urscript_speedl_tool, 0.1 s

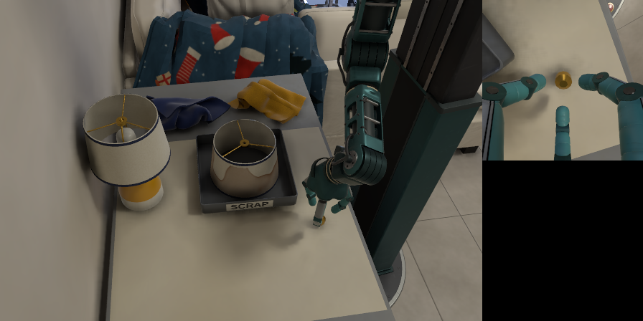R 197 861 597, 0 100 0, 61 0 -79, 46, tips 0 -32 152, 27 15 152, -27 16 153. Base. Camera 921, 0 75 66, 100 0 0

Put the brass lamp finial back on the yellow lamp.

speedl(in_tool([0.006, 0.006, 0.093, 0.00, 0.00, 0.00]), a=5)
rq_move(175)
set_thumb([0.000, 0.000, 0.000])
set_index([0.000, 0.000, 0.000])
set_middle([0.000, 0.000, 0.000])
set_base([0.000, 0.000, 0.00])
